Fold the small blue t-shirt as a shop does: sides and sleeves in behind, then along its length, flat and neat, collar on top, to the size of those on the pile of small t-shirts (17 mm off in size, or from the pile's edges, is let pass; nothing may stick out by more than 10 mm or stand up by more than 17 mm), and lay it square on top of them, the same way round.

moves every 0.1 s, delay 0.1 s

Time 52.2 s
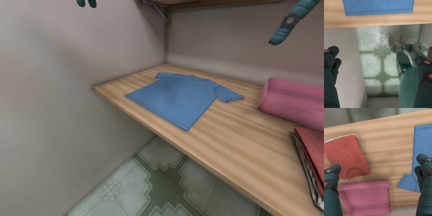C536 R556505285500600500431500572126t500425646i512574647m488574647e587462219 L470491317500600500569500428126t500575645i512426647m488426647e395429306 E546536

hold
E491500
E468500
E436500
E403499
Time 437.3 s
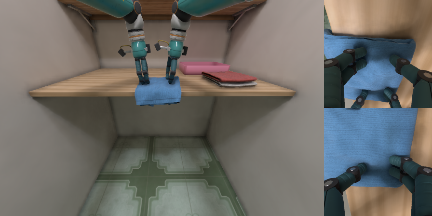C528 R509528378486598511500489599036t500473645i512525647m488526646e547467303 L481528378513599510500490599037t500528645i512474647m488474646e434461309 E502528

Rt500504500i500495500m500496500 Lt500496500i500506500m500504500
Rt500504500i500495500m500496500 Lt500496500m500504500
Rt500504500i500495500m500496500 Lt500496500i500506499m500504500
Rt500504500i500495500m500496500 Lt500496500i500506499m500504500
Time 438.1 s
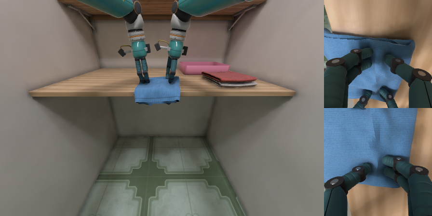C528 R509528378486598511500489599017t500482645i512514647m488517646e547467303 L481528378513599510500490599018t500519645i512484646m488483646e434461309 E502528

Rt500505500i500495500m500496500 Lt500496500i500505500m500504500
Rt500505500i500495500m500496500 Lt500496500i500505500m500504500
Rt500505500i500495500m500496500 Lt500495500i500505500m500504500
Rt500505500i500495500m500495500 Lt500495500i500505500m500505500
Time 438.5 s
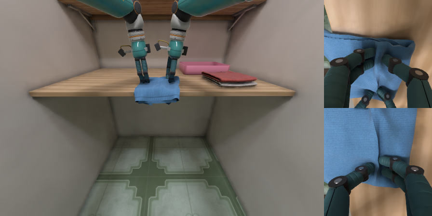C528 R509528378486598511500489599007t500487645i512509647m488513646e547467303 L481528378513599510500490599010t500514645i512489647m488487646e434461309 E502528

Rt500505500i500495500m500495500 Lt500495500i500505500m500505500
Rt500505500i500494500m500495500 Lt500495500i500506500m500505500
Rt500506500i500494499m500495500 Lt500495500i500506500m500505500
Rt500506500m500495500 L500499501t500495500i500506499m500505500
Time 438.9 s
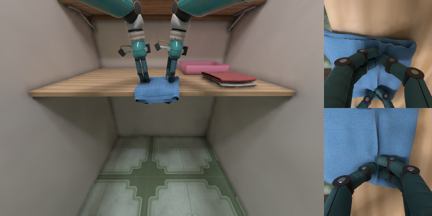C528 R509528378486598511500489599000t500491646i512505648m488508647e547467303 L481528378513599510500490599000t500509646i512493647m488492647e434461309 E502528

R500498501t500502499m500494500 L500497501t500494500i500507499m500506500
R500496502m500493499 L500495502t500497499m500506499
R500494501t500506497m500496498 L499494502t500496498i500505498m500503499
R501494501t500512495i500492496m500494496 L500494502t500489496i500509496m500507497
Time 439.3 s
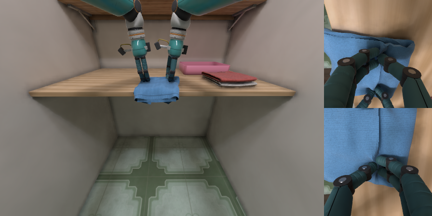C528 R509527378486598511500489599000t500490647i512504648m488505648e546466303 L481527378513599510500490599000t500509647i512495649m488495648e435460309 E502528

R501494501t500517493i500489495m500491495 L500493502t500484493i500512494m500510495
R500496501t500518492i500487494m500489495 L500495501t500482491i500514493m500512494
Rm500489495 L499497500
R500499500 Lt500484492
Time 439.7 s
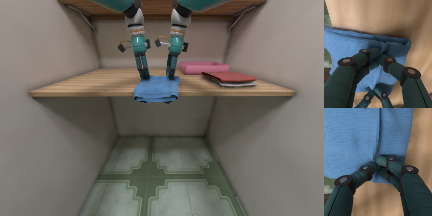C528 R509525378486598511501489599000t500492646i512504648m488506647e545465303 L481524379513599510500490599000t500507647i512496648m488495647e436459309 E502528

L500500500
hold
hold
hold
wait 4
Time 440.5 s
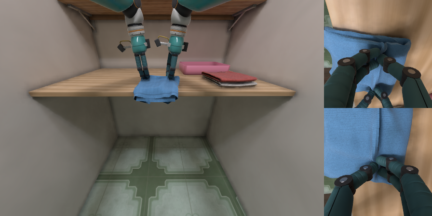C528 R509524378486598511500489599000t500492646i512504648m488506647e545465303 L481524379513599510500490599000t500507647i512496648m488495647e435459309 E502528

hold
R501499501501500500500 L500499501501500500500
R501497501502500500500 L500497502502500500500
R501496502503500500500 L500496503503500500500
R501496503504500500500 L500496503504500500500
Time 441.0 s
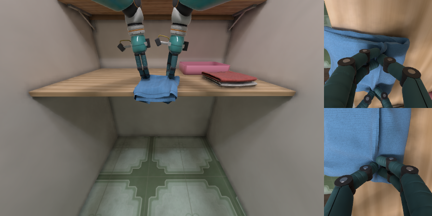C528 R509524379486598513500487599000t500492646i512505648m488506647e548465303 L481524379513598512500488599000t500507647i512496648m488495647e435458309 E502528

R501496505504500500500 L500496503504500500500
R500497506504500500500 L500496504504500500500
R500497506504500500500 L499497505505500500500
R501497506504500500500 L499497505504500500500
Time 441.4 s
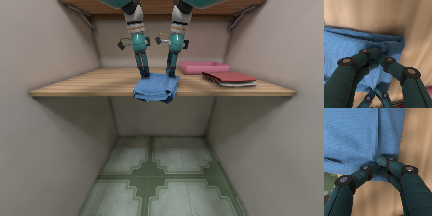C528 R509522381486597519500481598000t500492646i512505648m488506647e551464304 L481522381513597518500481598000t500507647i512496648m488495647e433457308 E502528

R500497506504500500500 L500497505503500500500
R500498506503500500500 L501498505503500500500
R500498506503500500500 L501499505503500500500
R499499506503500500500 L500499506503500500500
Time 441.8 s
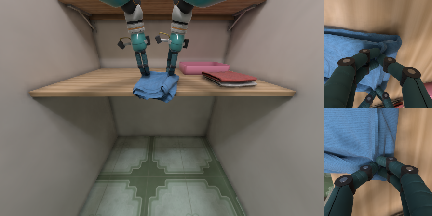C528 R509521384487596524500476597000t500492646i512505648m488506647e552464304 L481521383513596523500476597000t500507647i512496648m488495647e432456308 E502528

R500499505503500500500 L500499505503500500500
R500500503 L500500504502500500500
R500500502501500500500 L500500503
L500500501
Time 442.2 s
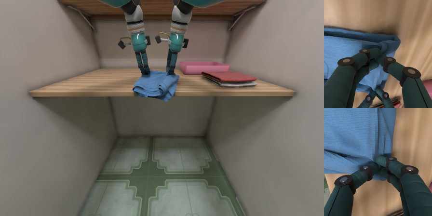C528 R509521386486595527500473596000t500493646i512505648m488506647e552464304 L481521386513596527500473596000t500507647i512496648m488495647e432456308 E502528

hold
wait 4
R500500498499500500500 L500500499
R500500497498500500500 L500501497499500500500
R500501496498500500500 L500501495497500500500
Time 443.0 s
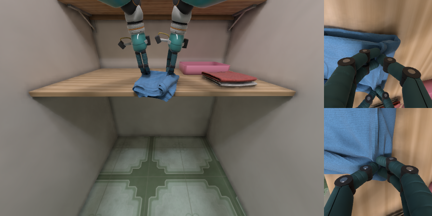C528 R509521385487595527500473596000t500493646i512505648m488506647e552464304 L481521385513596527500473596000t500507647i512496648m488495647e432456308 E502528

R500501495497500500500 L499501494497500500500
R501502495496500500500 L500502494497500500500
R500503494496500500500 L500502494496500500500
R500503494497500500500 L500502494496500500500
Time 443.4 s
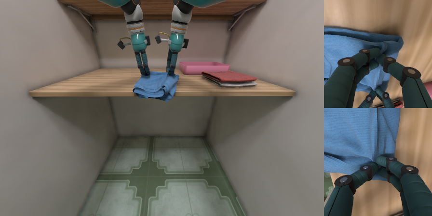C528 R509521383486596522500477597000t500493646i512505648m488506647e551464304 L481521383513596523500477597000t500507647i512496648m488495647e431456308 E502528

R501503493496500500500 L500503494496500500500
R501504493496500500500 L500504493495500500500
R500504493496500500500 L500504494496500500500
R500504494496500500500 L499505495496500500500
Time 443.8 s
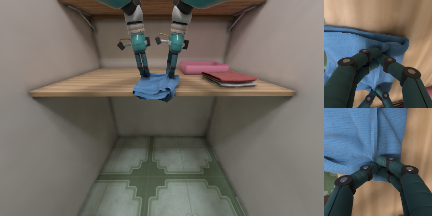C528 R509523380486598517500483598000t500493646i512505648m488506647e551465304 L481523380513598516500484599000t500507647i512496648m488495647e432457308 E502528

R500505494496500500500 L499505495496500500500
R500506495497500500500 L500505495
R500505497 L500505496499500500500
R500505498499500500500 L500505497499500500500
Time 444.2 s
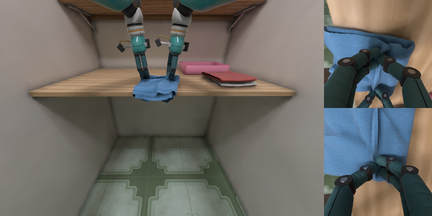C528 R509525378486598512500488599000t500493646i512505648m488506647e550466304 L481525377513598512501488599000t500507647i512496648m488495647e433459309 E502528

R500504498 L500505498
R500503498499500500500 L500503499499500500500
hold
L500500500
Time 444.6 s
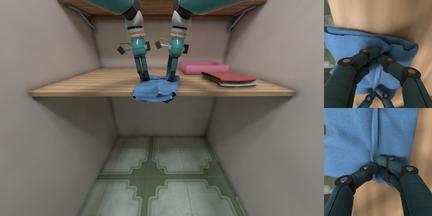C528 R509526377486598511500489599000t500493646i512505648m488506647e550466304 L481526377513599510500490599000t500507647i512496648m488495647e433459309 E502528

hold
hold
R499501501 L500501500
R499502501 L499503500
R499503500 L499504500
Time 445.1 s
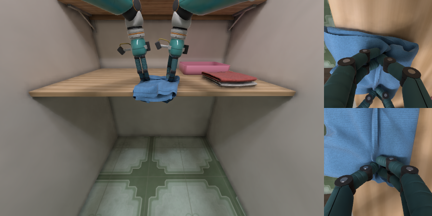C528 R509527377486598510500490599000t500493646i512505648m488506647e549467304 L481527377513599510500490599000t500507647i512496648m488495647e433459309 E502528

R500504500 L499503500
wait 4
Rt500513494i500490495m500492496 Lt500487494i500510495m500509496
Rt500499497i500503498m500504498 Lt500501497i500497498m500496498
Rt500484499i500517499m500517500 Lt500516499i500483499m500482500
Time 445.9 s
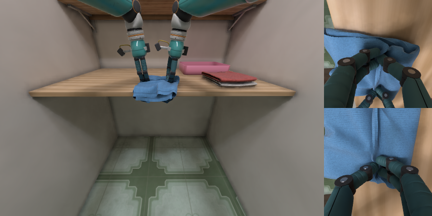C528 R509528377486598510500489599000t500493646i512505648m488506647e549467303 L481528377513599510500490599000t500507647i512496648m488495647e433460309 E502528

Rt500479499i500521499m500520500 Lt500521499i500479499m500478500
Rt500479501i500522500m500519501 Lt500522500i500478500m500479500
Rt500489500i500512500m500511500 Lt500512500i500487500m500489500
Rt500496500m500505500 Lt500504500i500494500
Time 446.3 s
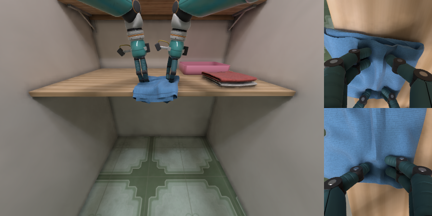C528 R509528377486598510500489599031t500475645i512522647m488523647e549467303 L480528377513599510500490599031t500525645i512478646m488477647e433460309 E502528

Rm500501500
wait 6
R500502500 L500502501
R500503500 L500503501499500500500
R500504500499500500500 L500504500
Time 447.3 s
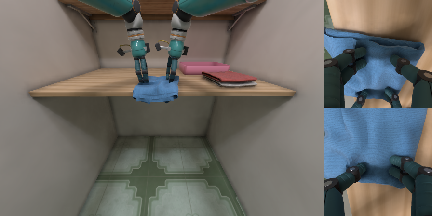C528 R509528377486598510500489599040t500471645i512528647m488527647e549468303 L480528377513599510500490599040t500529645i512472646m488472647e434461309 E502528

R501504501 L500504500499500500500
R500503500499499500500 L499504500499499500500
L500502500499498500500
R500501500500498500500m500501500 L501501500500497500500
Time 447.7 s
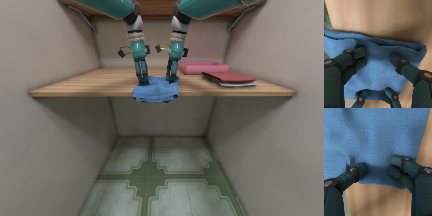C528 R509530377486599509500491600039t500471645i512528647m488527647e546468303 L480530377513599508500491600040t500529645i512472646m488472647e434462309 E502528

R500501500500497500500 L501501499500497500500
R500500500500497500500 L501501497500497500500
R500500499500497500500 L501501496500498500500
R500500499500497500500 L500500496500498500500
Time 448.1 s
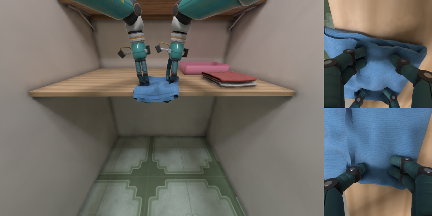C528 R509530377486599508496491599040t500471645i512528647m488528647e546468303 L481530376513599509495492600040t500529645i512473646m488472647e433461309 E502528

L501500496500498500500i500499501
R500500499500498500500 L500500496500498500500
R500501499500498500500 L500500496500498500500
R501501500t500500501
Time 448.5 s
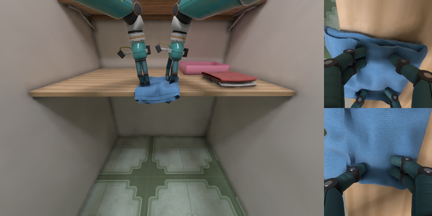C528 R509530377485599508493491599040t500471645i512528647m488528647e546468303 L481530374513599509493492599040t500529645i512473647m488472647e432460308 E502528

Li500498500
hold
hold
R500497500t500499500 L500497500
R500493499 L500493499
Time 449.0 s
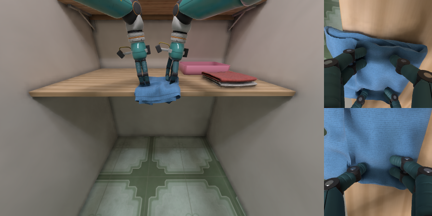C528 R509530376485599508492491599039t500472646i512528647m488528647e547468303 L481530374513599509492492599040t500529645i512473647m488472647e431460308 E502528

R500489500 L500490499
R500487500 L500488499
R499487499e502489501 L500487499i500501500
R500488498 L500488498i500501500
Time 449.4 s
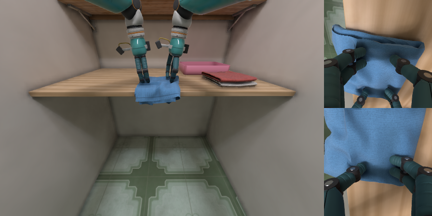C528 R509525376485599508492491599040t500471646i512528647m488528647e548466303 L481526373513599509492492599040t500529645i512471647m488472647e430458308 E502528

R501488499 L500489498
R501490500 L500491499
L500495500
R500499500
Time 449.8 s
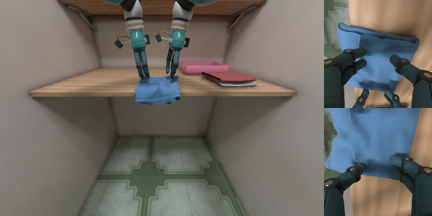C528 R509520376485599508492491599040t500471646i512528647m488528647e549462304 L481521373513599509492492599040t500529645i512472647m488472647e429455308 E502528

hold
hold
Lt500510500i500506500m500505500
Lt500512501i500505501m500505501
Lt500512501i500505501
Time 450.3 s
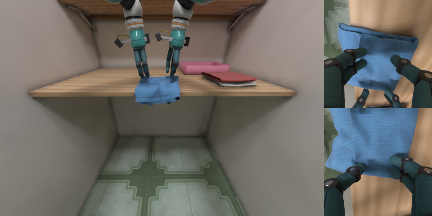C528 R509520376485599508492491599040t500471646i512528647m488528647e549462304 L481521373513599509492492599042t500533646i512474647m488474647e429455308 E502528

Lt500512500i500505500m500505500
Lt500512499i500507499m500506499
Lt500512499i500507499m500507499
Lt500512498i500507499m500506499
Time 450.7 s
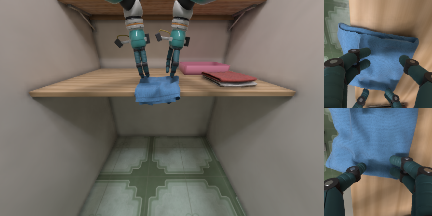C528 R509520376485599508492491599040t500471646i512528647m488528647e549462304 L481521373513599509492492599051t500550646i512482647m488481647e429455308 E502528

Lt500512498i500506499m500506499
Lt500510498i500506499m500506499
Li500506499m500506499
Lt500504500i500506499m500506499
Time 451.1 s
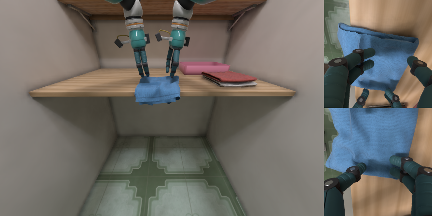C528 R509520376485599508492491599040t500471646i512528647m488528647e549462304 L481521373513599509492492599057t500561644i512488646m488487646e429455308 E502528

Lt500503500i500506499m500506499
Rt500509499i500507500m500508500 Lt500503500i500505499m500506499
Rt500507501i500510501m500510501 Lt500503500
Rt500507501i500510501m500510501 Lt500503500
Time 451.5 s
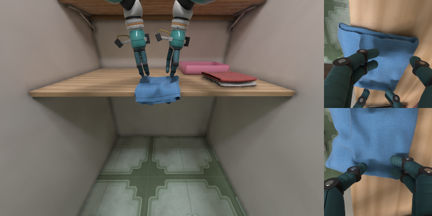C528 R509520376485599508492491599039t500474646i512530647m488531647e549462304 L481521373513599509492492599054t500565644i512494645m488494645e429455308 E502528

Rt500507501i500510501m500510501 Lt500503500
Rt500509499i500510500m500510500 Lt500503500
Rt500510498i500510500m500510500 Lt500504500
Rt500510498i500510500m500510500 Lt500504500
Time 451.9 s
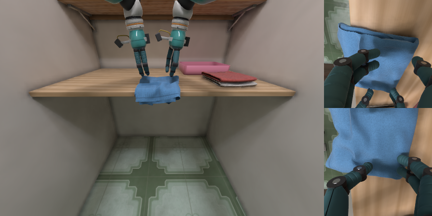C528 R509520376485599508492491599042t500485646i512544648m488545648e549462304 L481521373513599509492492599057t500570644i512495644m488495644e429455308 E502528

Rt500509498i500510499m500510499 Lt500504499
Ri500510499m500510499 Lt500504499
Ri500510499m500510499 Lt500505499
Ri500510498m500510498
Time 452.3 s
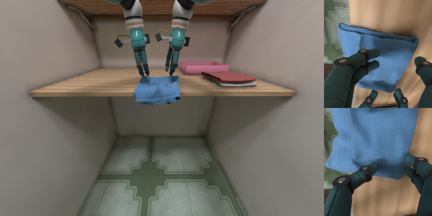C528 R509520376485599508492491599045t500494644i512555647m488556647e549462304 L481521373513599509492492599062t500575643i512495644m488495644e429455308 E502528

Ri500510498m500510498 Lt500504499
Ri500510498m500510498 Lt500504499
R500500499i500510498m500510498 L500500499501500500500t500504499
R500498495503500500500i500510497m500510497 L499499495503500500500t500504499e490492498
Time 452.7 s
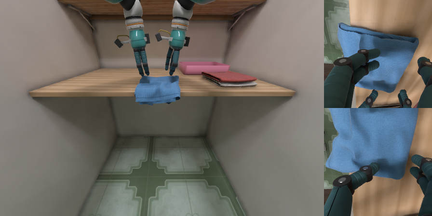C528 R509520376485599508492491599055t500494644i512566645m488566645e549462304 L481521373513599509492492599067t500579642i512495644m488495644e429455308 E502528

R500496490506501500500i500510497m500510497 L498497491505501501500t500504498
R501495486507502500500i500509496m500510496 L499496489507501501500t500505498
R500496484508501501500i500507497m500508497 L499497487508501501500t500505498
R500496483508501501500i500506498m500506497 L497497486509502501500
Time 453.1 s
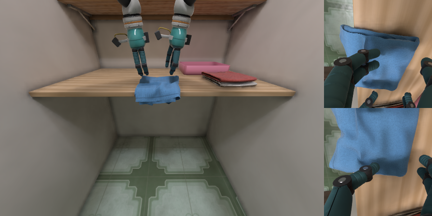C528 R509519372486598517494482598066t500494644i512577642m488578642e562461304 L480520369512598518493483598072t500585640i512496644m488495644e423451306 E502528

R500497483508502501500m500505498 L498497486509502501500t500504498
R500497483509502501500 L500497486509502501500t500505498
R500499482509501501500i500503499 L500499486509502501500t500505497
R500499482508501501500i500503499m500503499 L499499486508501501500t500505497
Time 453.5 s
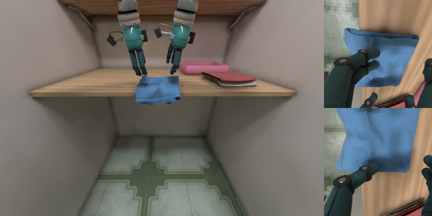C528 R510517364485594531496468595071t500494644i512582640m488583639e576460302 L480519363511594531496469595078t500590637i512496644m488495644e415447304 E502528

R500500483508502501500t500501499i500503499 L498499485508501501500t500508494
R501500484509502501500i500503499 L498500485509502500500t500506496
R500500484509501501500i500503499m500503499e514496495 L498501485509502501500t500506496
R500500484508501501500t500501499i500503499 L499501485508501501500
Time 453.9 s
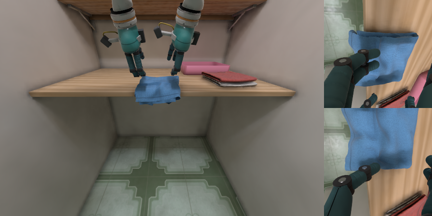C528 R510517357485589544499456590073t500495643i512585639m488586639e584459299 L479518357511589544499456590085t500598632i512496644m488495644e409444301 E502528

R500500484508501500500i500503499 L499501486508501501500
R501502483507501500500i500503499m500503499 L499502486507500501500e495496497
R501503483506500500500t500501500i500503499 L499503484506499501500t500499500
R501504483506500500500i500503499m500503499 L500503483506499501500
